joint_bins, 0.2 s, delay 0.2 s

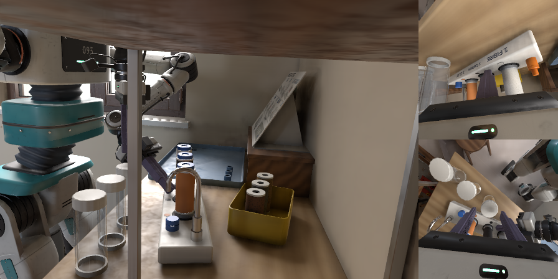R joints 112 44 -106 123 102 -81 39, 364 -160 185, 1 0 -100, -61 80 -1, 72. L joints 89 1 -131 122 -164 84 -51, 416 -32 57, 76 -24 -61, 30 95 -1, 0. Torso joints 379. Base. Camera 707 -806 381, -23 95 -21, 97 24 5

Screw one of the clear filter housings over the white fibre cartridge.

119 127 123 128 116 135 130 143 128 128 128 128 128 128 128 0 128 128 128 128
